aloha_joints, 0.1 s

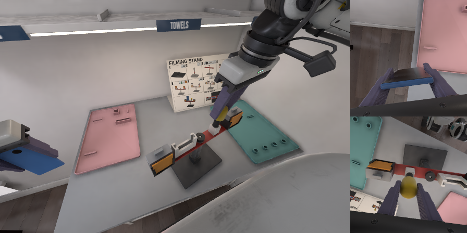R joints 133 71 -99 133 -66 98 -126, 325 -270 1120, 17 2 -98, -14 99 0, 37. L joints 92 62 -83 115 -98 90 -120, 468 285 1012, 24 3 -97, 13 -99 0, 71. Torso joints 391. Base. Head -25 45. Camera 144 -34 1362, 64 -30 -71, -42 -91 0
[1.607, 1.077, -1.456, 2.007, -1.705, 1.578, -2.089, 0.56, 2.327, 1.241, -1.736, 2.315, -1.161, 1.709, -2.191, 0.29, 0.391, 0.000, 0.000, 0.000, -0.435, 0.786]

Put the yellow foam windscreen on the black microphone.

[1.608, 1.077, -1.455, 2.008, -1.704, 1.579, -2.088, 0.48, 2.323, 1.244, -1.737, 2.319, -1.165, 1.705, -2.191, 0.26, 0.391, 0.000, 0.000, 0.000, -0.434, 0.786]
